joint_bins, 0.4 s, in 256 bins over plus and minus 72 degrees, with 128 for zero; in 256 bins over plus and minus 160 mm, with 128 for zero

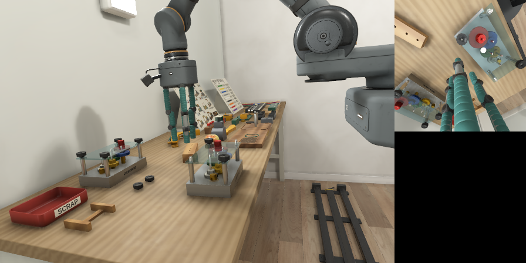R joints -17 25 28 109 -14 51 66, 553 -7 917, -1 -1 -100, -100 -5 1, 44. Torso joints 743. Base. Camera 268 638 1062, 35 -92 -19, -94 -34 -8

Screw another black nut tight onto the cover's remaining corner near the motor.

133 103 151 101 126 133 66 88 128 128 128 128
